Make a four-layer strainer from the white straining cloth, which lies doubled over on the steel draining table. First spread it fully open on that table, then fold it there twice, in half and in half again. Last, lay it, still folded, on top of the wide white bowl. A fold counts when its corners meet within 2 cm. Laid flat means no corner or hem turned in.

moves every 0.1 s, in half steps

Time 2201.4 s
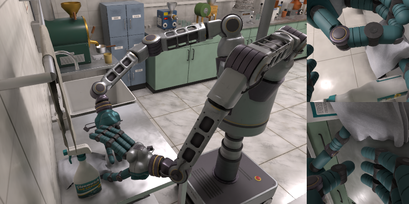C531 R458694446532570436484570569013t500478731i537520734m500519734r463519734e501598582 L446676429409515538507598480200t500615733i537386735m500386735r463386735e578565420

Lt500506497
Lt500506497
R505498494
R510500482 Lt500506497
R514504475 Lt500506498
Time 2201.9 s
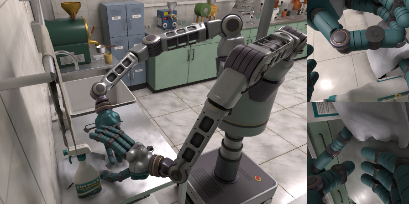C531 R459694444532570436484571569013t500478731i537520734m500519734r463519734e501598580 L446676429409515538507598480201t500616732i537386735m500386735r463386735e578565420

R514506475
R511506478
R507502480
R500500484
R498498487
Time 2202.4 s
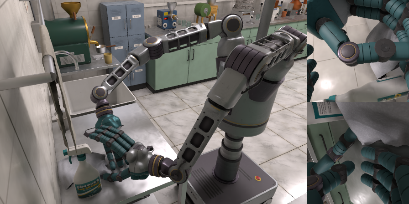C531 R460696438533570436484570569013t500478731i537520734m500519734r463519734e502599574 L446676429409515538507598480201t500616732i537386735m500386735r463386735e578565420

R494498492 Lt500505498
R493498496
R490498496
R493496496
R493494496
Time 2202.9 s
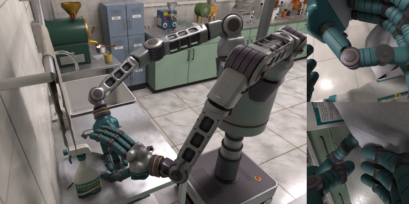C531 R458697436533570436484571569013t500478731i537520734m500519734r463519734e504601569 L446676429409515538507598480201t500615732i537386735m500386735r463386735e578565420

R491496498
R491496498
R493496499
R496496499
hold
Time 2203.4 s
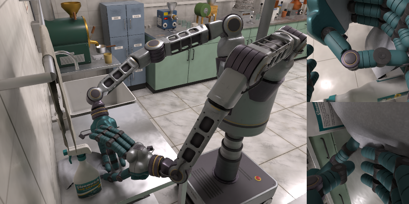C531 R455696435533570436484571569013t500478731i537520734m500519734r463519734e505601565 L446676429409515538507598480201t500615732i537386735m500386735r463386735e578565420

hold
hold
R503498503
R504500501
R504500501
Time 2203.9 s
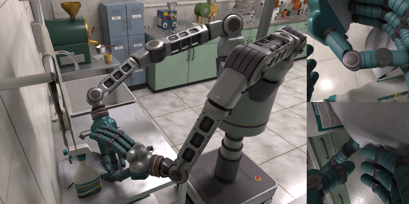C531 R456697435532570436484570569013t500478731i537519734m500519734r463519734e505601564 L446676429409515538507598480201t500615732i537386735m500386735r463386735e578565420

R502498501
R502498501
R500498500
R498498499
R496498499i500501501 Lt500505499
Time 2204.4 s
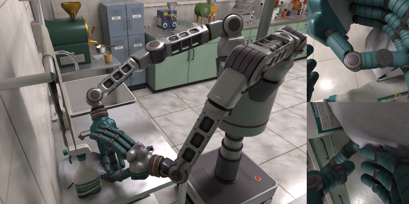C531 R455697434532570436484570569013t500478731i537518734m500519734r463519734e506602563 L446676429409515538507598480201t500615732i537386735m500386735r463386735e578565420

R496496499
R496496499
R497498500i500502501 Lt500506498
R497498500
R496496499i500503501 Lt500506497
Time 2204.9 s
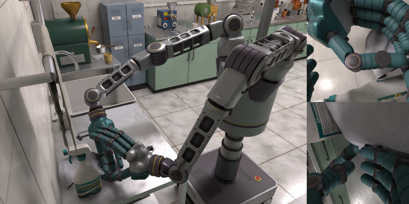C531 R453697434532570436484570569013t500478731i537518734m500519734r463519734e508603557 L446676429409515538507598480201t500615733i537386735m500386735r463386735e578565420

R497496500
R499496502 Lt500506497
Lt500507497
hold
Ri500504500
hold
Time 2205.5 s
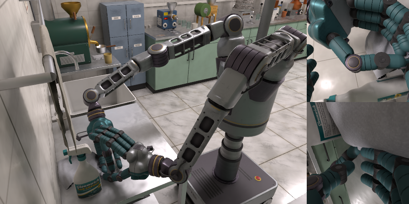C531 R451697433532570436484570569013t500478731i537518734m500519734r463519734e510603553 L446676429409515538507598480201t500616732i537386735m500386735r463386735e578565420

R505496504i500504501
R503496505 L506500502t500507497
R502498504
R500498506 L507500504
R503498505e535516438 L507500504
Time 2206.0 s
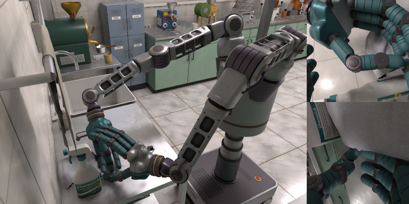C531 R450697433532570436483570569013t500478731i537518734m500519734r463519734e512604549 L447676429409514538507598480202t500616732i537386735m500386735r463386735e578565420

R503496505e539516433 L509502505
Re527512454 L508502507
L508502507t500506498
L506500505
R511496509 L506500505
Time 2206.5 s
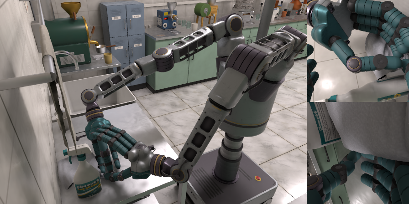C531 R449697433532570436483570569013t500478731i537518734m500519734r463519734e516606541 L448676430408514538507598480202t500617732i537386735m500386735r463386735e578565420

Ri500505501
Ri500505502
Lt500505498
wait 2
L504500501
L504496501
L504494501
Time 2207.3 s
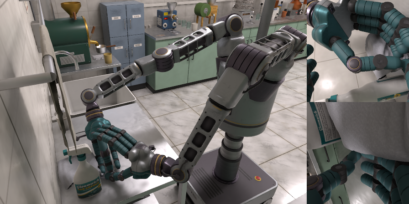C531 R449697433532570436483570569013t500478731i537519735m500519734r463519734e516605541 L448676430409514538507598480202t500617732i537386735m500386735r463386735e578564420

L506494500
L507492498t500504499
L508492497t500503499
Ri500505501 L510492495t500502500
L511492494t500499501
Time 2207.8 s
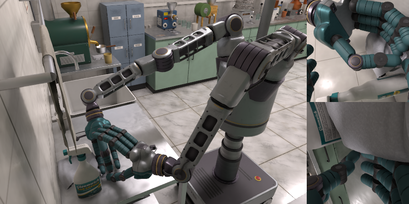C531 R449697433532570436483570569013t500478731i537519735m500519734r463519734e516605541 L450675429409515538508598480202t500621731i537386735m500386735r463386735e579563419

L515490492t500497501
L520490489t500496501
L526488485
Ri500506502 L533488481t500498500
L545486476
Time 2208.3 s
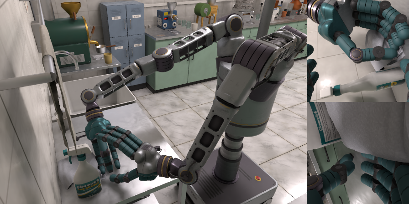C531 R449697433532570436483570569013t500478731i537519734m500519734r463519734e516605541 L456673425408515537508598480202t500617732i537386735m500386735r463386735e582560417

L557486468
L568486461
L569490460
L545490476
L517496493
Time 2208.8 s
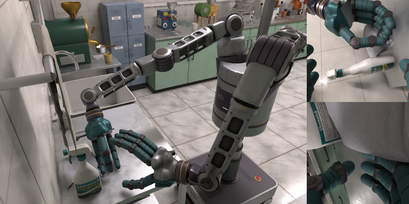C531 R449697433532570436483570569013t500478731i537519735m500519734r463519734e516605541 L471671415408515537508598480201t500616732i537386735m500386735r463386735e590555411

hold
L499496504
Re498504506 L502496504
R513494509
Re490502518
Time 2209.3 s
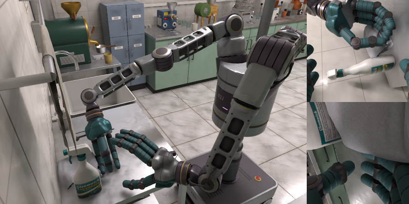C531 R449697433532570437483570569013t500478731i537519735m500519734r463519734e515605543 L471671415409515538508598480201t500616732i537386735m500386735r463386735e590556411

R512492508 L500496503
R511490509
R511488509i500504501
R511486509
R509484508i500502500
